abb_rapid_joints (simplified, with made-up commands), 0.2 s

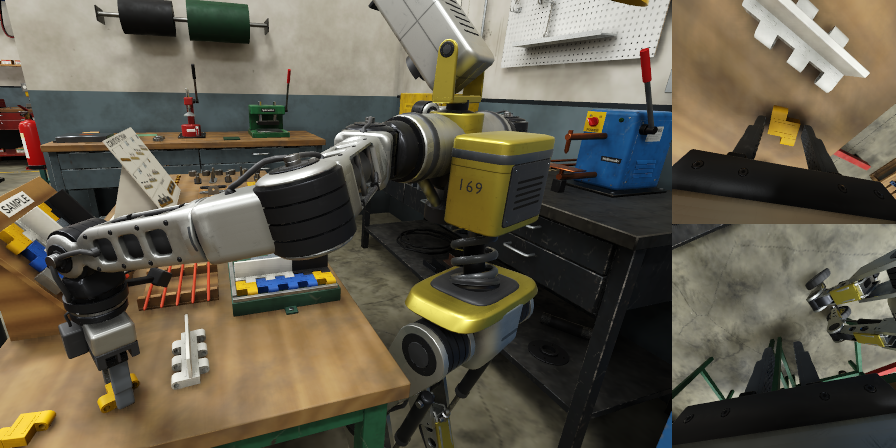R joints 86 64 -73 138 -82 100 9, 291 -215 153, 0 0 -100, -91 41 0, 28. L joints 91 130 -106 95 88 -75 -118, 95 634 20, 0 0 -100, -99 -10 0, 51. Torso joints 411. Base. Camera -410 651 412, 74 -58 -34, -61 -79 2
T_ROB_R: MoveAbsJ [85.7,64.3,-73.4,138.4,-81.8,99.9,8.9], v10, fine, tool0;
T_ROB_R: g_MoveTo 27.7;
T_ROB_L: MoveAbsJ [91.2,129.7,-106.3,95.4,88.0,-74.7,-118.0], v10, fine, tool0;
T_ROB_L: g_MoveTo 50.6;
Set_torso [411.0];
Set_base [0.0,0.0,0.0];

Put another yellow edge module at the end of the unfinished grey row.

T_ROB_L: MoveAbsJ [91.2,129.7,-106.3,95.4,88.0,-74.7,-117.7], v10, fine, tool0;
T_ROB_L: g_MoveTo 2.5;
